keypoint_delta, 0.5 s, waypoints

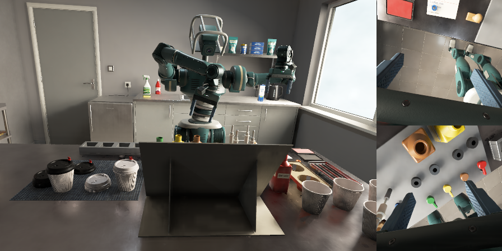R 68 229 979, -22 97 13, -94 -24 24, 82. L 502 125 1219, 0 100 0, -100 0 -7, 110. Base. Camera 467, 1 27 96, 100 -5 0

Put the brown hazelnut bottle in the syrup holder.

R516524480453496432520499537 L500500500 B500500500
